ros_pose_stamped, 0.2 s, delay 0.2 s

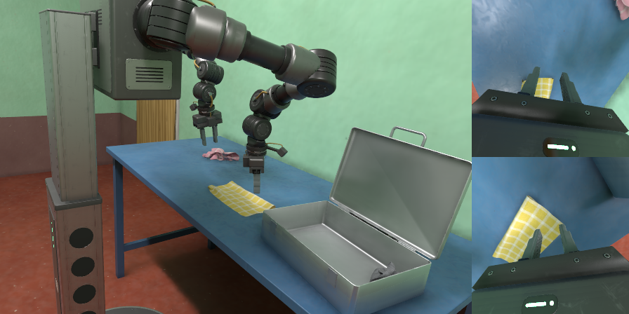R 430 -153 101, 12 0 -99, -59 -80 -7, 35. L 447 214 166, 20 4 -98, 98 -4 20, 41. Base. Camera -268 -1038 541, 54 79 -29, 84 -54 8
right_pose: {position: {x: 0.4302, y: -0.1530, z: 0.1010}, orientation: {x: -0.947, y: 0.314, z: -0.055, w: 0.019}}
right_gripper: {position: 0.0352}
left_pose: {position: {x: 0.4475, y: 0.2136, z: 0.1656}, orientation: {x: 0.716, y: 0.690, z: 0.086, w: 0.054}}
left_gripper: {position: 0.0410}
base: {forward: 0.0000, left: 0.0000, turn_left: 0.000}

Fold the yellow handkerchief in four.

right_pose: {position: {x: 0.4439, y: -0.1518, z: 0.1026}, orientation: {x: -0.980, y: 0.198, z: -0.032, w: 0.010}}
left_pose: {position: {x: 0.4761, y: 0.2592, z: 0.1766}, orientation: {x: 0.730, y: 0.679, z: 0.075, w: 0.030}}
